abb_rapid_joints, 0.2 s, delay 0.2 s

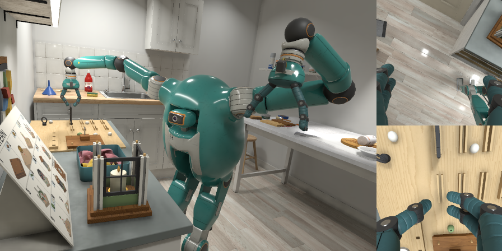R joints 91 119 -103 56 -60 83 -23, 219 -782 159, 0 1 -100, -91 43 0, 22, tips 0 -20 145, 12 19 146, -12 19 146. L joints 117 124 -68 117 -67 100 -67, 325 453 338, 30 0 -95, 0 -100 0, 126, tips 0 75 145, 12 -74 147, -12 -74 147. Torso joints 455. Base. Camera 984 667 451, -78 -58 -23, -61 78 10
T_ROB_R: MoveAbsJ [91.4,119.2,-103.2,55.9,-60.2,82.7,-22.7], vmax, fine, tool0;
T_ROB_R: g_MoveTo 21.7;
T_ROB_R: Set_thumb [0.0,-20.0,145.5];
T_ROB_R: Set_index [11.5,18.9,146.3];
T_ROB_R: Set_middle [-11.5,18.7,146.2];
T_ROB_L: MoveAbsJ [116.6,124.5,-67.8,116.6,-66.5,99.6,-67.0], vmax, fine, tool0;
T_ROB_L: g_MoveTo 126.1;
T_ROB_L: Set_thumb [0.0,75.1,145.4];
T_ROB_L: Set_index [11.5,-74.1,146.5];
T_ROB_L: Set_middle [-11.5,-74.1,146.5];
Set_torso [454.7];
Set_base [0.0,0.0,0.0];

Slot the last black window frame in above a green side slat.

T_ROB_R: MoveAbsJ [90.8,117.7,-104.6,52.4,-58.5,82.3,-25.6], vmax, fine, tool0;
T_ROB_R: Set_thumb [0.0,-19.4,145.3];
T_ROB_R: Set_index [11.5,18.5,146.2];
T_ROB_R: Set_middle [-11.5,18.3,146.1];
